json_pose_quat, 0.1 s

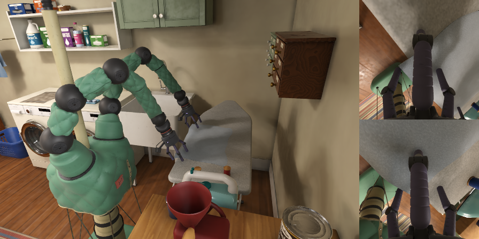R 427 184 879, 45 -1 -89, 89 0 45, 89. L 422 563 879, 44 -1 -90, 90 0 44, 90. Camera 737 -728 1544, -29 86 -42, 95 30 -5
{"right": {"position": [0.427, 0.184, 0.879], "rotation": [0.165, 0.688, 0.689, 0.160], "gripper": 0.089}, "left": {"position": [0.422, 0.563, 0.879], "rotation": [0.163, 0.689, 0.688, 0.160], "gripper": 0.090}}

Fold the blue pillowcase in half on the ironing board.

{"right": {"position": [0.430, 0.187, 0.879], "rotation": [0.223, 0.672, 0.673, 0.214]}, "left": {"position": [0.428, 0.562, 0.879], "rotation": [0.218, 0.674, 0.672, 0.218]}}
